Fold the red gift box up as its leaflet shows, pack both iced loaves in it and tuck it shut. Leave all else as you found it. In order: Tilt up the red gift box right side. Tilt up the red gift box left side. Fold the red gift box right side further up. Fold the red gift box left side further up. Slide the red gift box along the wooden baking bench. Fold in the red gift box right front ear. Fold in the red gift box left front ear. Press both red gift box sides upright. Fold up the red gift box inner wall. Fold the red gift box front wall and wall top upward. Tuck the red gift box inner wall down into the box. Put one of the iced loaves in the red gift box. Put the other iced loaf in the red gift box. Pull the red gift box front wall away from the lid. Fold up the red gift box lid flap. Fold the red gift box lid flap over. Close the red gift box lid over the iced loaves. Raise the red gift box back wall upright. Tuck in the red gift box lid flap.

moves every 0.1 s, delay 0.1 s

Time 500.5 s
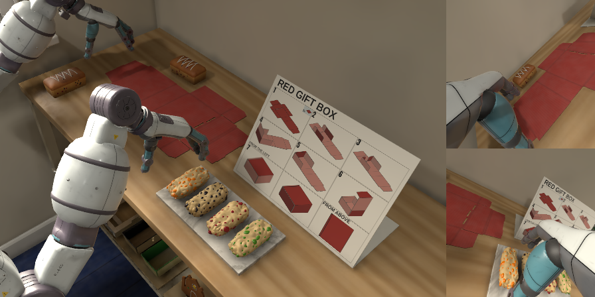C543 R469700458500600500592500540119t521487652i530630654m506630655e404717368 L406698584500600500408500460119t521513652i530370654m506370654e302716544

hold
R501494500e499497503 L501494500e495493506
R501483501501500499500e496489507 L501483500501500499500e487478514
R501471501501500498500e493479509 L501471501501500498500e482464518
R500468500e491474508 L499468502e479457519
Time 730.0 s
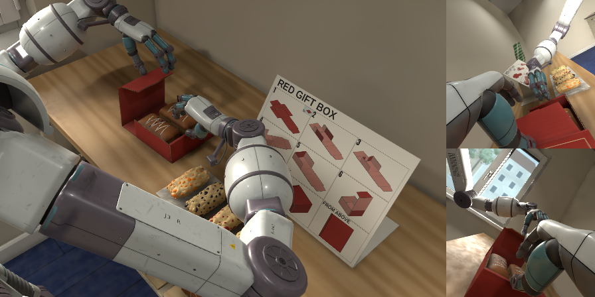C543 R473705500453571553453429552042t521524653i530586654m506587654e516665351 L451684537536591478424542549081t523493653i530392655m506391654e324688514

R491500503505497505500t501488500i500511500m500511500e484523503 L507505492498500497500
R491503505503499503500t501486499i500511500m500511500e487518504 L507505493498500497500t499501500
R492505505t501484499i500511500m500511500e491512504 L507505493
R492508505t501480499i500511500m500511500 L507506493t499501499
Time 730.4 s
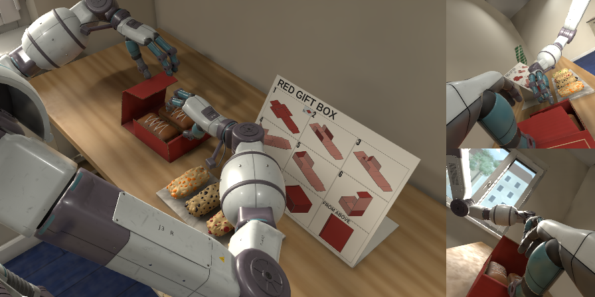C543 R470703501448565556455424546068t521512653i530600654m506601654e510674351 L454685533539589475425546548081t523493654i530392655m506391654e325690512

R495509504t502477498i500511500m500511500 L505504495
R497505503t502481498i500511500m500511500 Lt499501499
Rt501488499i500511500m500511500 L501501500
Rt500499501i500509500m500511500
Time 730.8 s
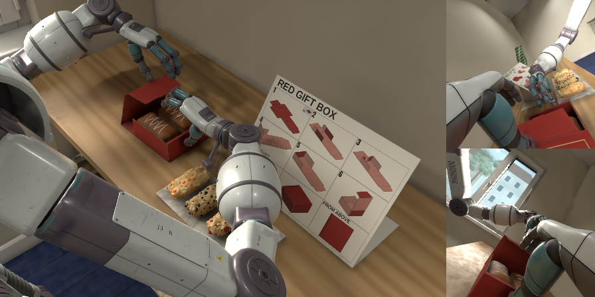C543 R468705503447564556455423546109t523486651i530615654m506615655e509676353 L455686532539589475425546547081t522493653i530392655m506391654e326691511

Rt499500500i500511500m500511500
Rt499502501i500507500m500508500 L500501500
Ri500504500 L501502499
R498501501t500502501 L505506496500501500500
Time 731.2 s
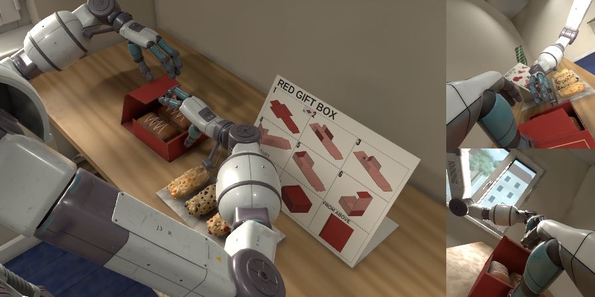C543 R468705503447564556455423546119t522485651i530627654m506627655e509676353 L455686532539588475425547547081t521493653i530392655m506391654e326691511

R497501501500501500500t500503501 L509511492500502500500
R496501501500502500500t500503501 L511515492t499500501
R497501500 L512518493500499500500
R498500500 L513521494500497501500
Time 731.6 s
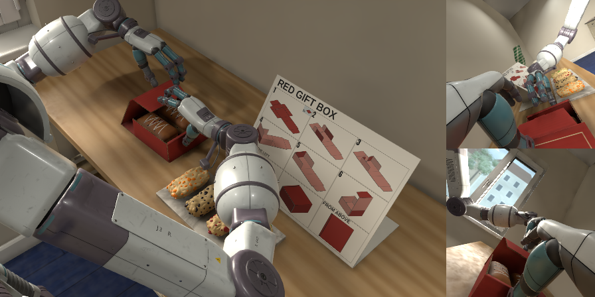C543 R467705503448564557456423547119t521487652i530628654m506628655e508676352 L459690529539589474426546549081t521493653i530392655m506391654e329692510

L513522494501497501500
L512520496501497501500
Rt501502501 L511517497501496501500
Rt501503501 L508510497501497501500t500499500
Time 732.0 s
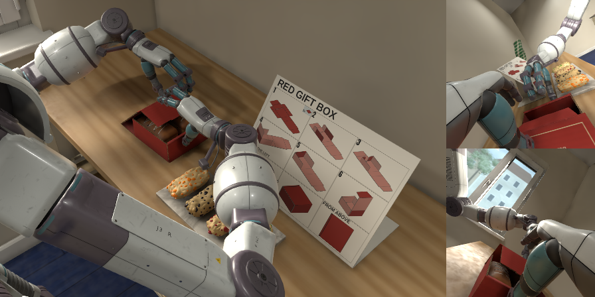C543 R467705503448564557456423547119t521487652i530628654m506628655e508676352 L464699527538589477423545546081t521493654i530392655m506391654e331695507

R499501500 L506503495
L507501493t501498500
L509500491t502496500
Rt501504501 L510500490t503493500
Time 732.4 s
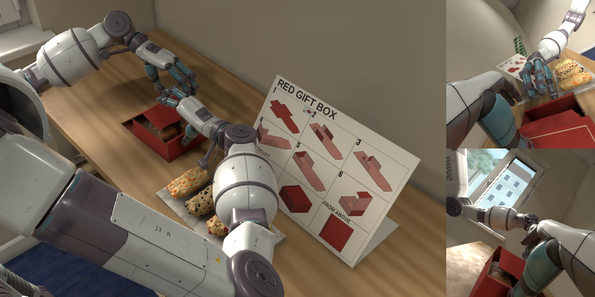C543 R466705503449565556456424547119t521487652i530628654m506628655e508676352 L467699526537590479422543545086t519498653i530392655m506391654e332695506

L511500489t504491500
L511501487t506489501
Rt499507502 L511501486t507488501
Rt498509503 L511502486t510487501
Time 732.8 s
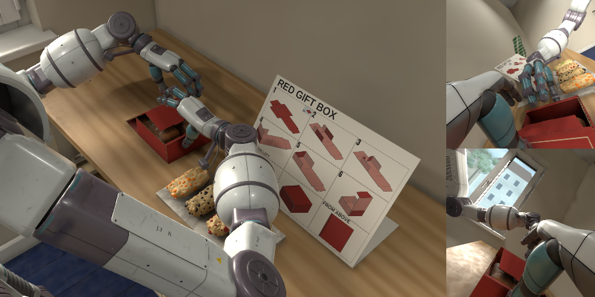C543 R467705502449565556456424548119t524483651i530628654m506628655e509676352 L470699522537591480422542546087t515499652i530392655m506391654e335695506

Rt497511503 L512503487t512485501
Rt497512503 L511505489t511487501
Rt496512503 L510506490
L508506491t511484501
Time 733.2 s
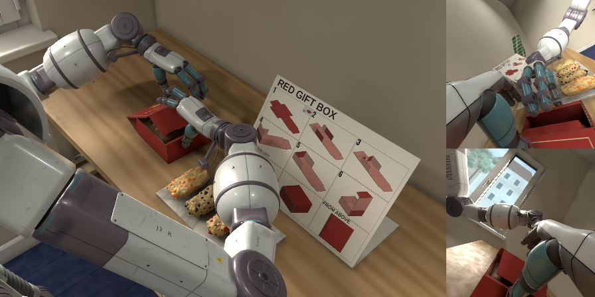C543 R467705502449566555456425549119t523484651i530628654m506628655e509675352 L473698519536591481421541546086t518498652i530392655m506391654e337695506

Rt496513504 Lt512482501
Rt495514504 Lt513480501
Lt513478501
R499501505502500501500t496514503 L505507494t514477500
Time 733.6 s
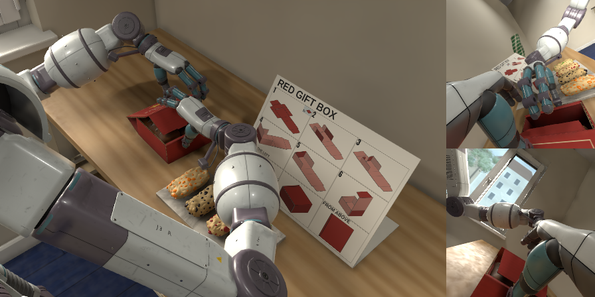C543 R467705502449566555455425549119t522485652i530628654m506628655e510675351 L473698519535592481421540547088t518500652i530392655m506391654e338695506

R498502506500500499500t496515503 L502504500t514475500
R496503507497500497500t496515503 L500502505t515474500
R495503507495500494500 L500501505
R495504508494500493500t496514503 L501501502t509482500
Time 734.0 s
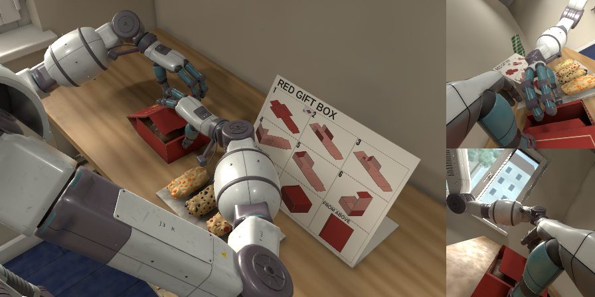C543 R466707502453571552453430554119t522488652i530628654m506628655e512672352 L473697521535591481421540546077t526489653i530392655m506391654e338695507

R494505508493500493500 L502501498
R494505507493500493500 L503502496t503492500
R495506507492500492500e516474518 L504503494t501496500
R495507507492500492500e516473520 L506503492t500498500
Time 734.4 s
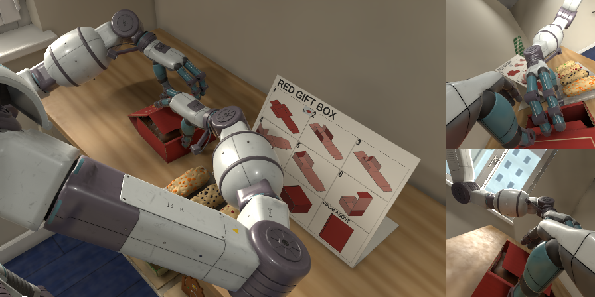C543 R465709504462582542446443562117t521490653i530628654m506628655e519662357 L473696521537591479422542546070t528482654i530392655m506391654e338695507

R495506507494500493500t498510502e512479518 L507504491t499499500
R496505505496500495500e507486514 L508505491t499499500
R497504505497500497500t498509502 L508506491t500498500
R498504504498500498500t499509502 L508507491t500497500
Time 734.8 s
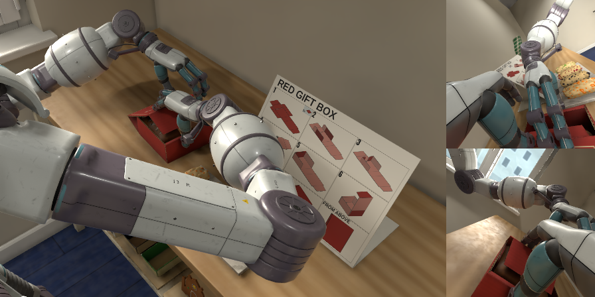C543 R464710505471590534441456568118t520490653i530629654m506629654e525651364 L474695519536591480421542546078t524490653i530392655m506391654e339695506

hold
L505508496
Rt500509502i500497501m500498500
hold
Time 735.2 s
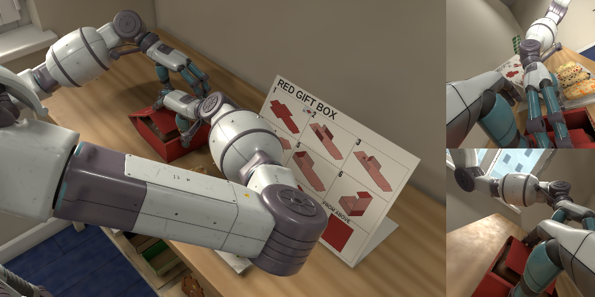C543 R463711505472590532441457568119t519489653i530630653m506630654e525649366 L475695518535591480421541546082t521494653i530392655m506391654e340695506

Rt501509502 L503506499t503493501i500498500m500498500
Rt501508502i499496501m500497501 L499498505t503497502i500494500m500495500
L493492514497500495500t503501502i500491500m500492500
R500502503501501501500t502508502i499495502 L481496527495501493500t502508501i500490500m500490500
R500501502502502502500m499496501 L469506536494501491500t499515499i500490500m500489500
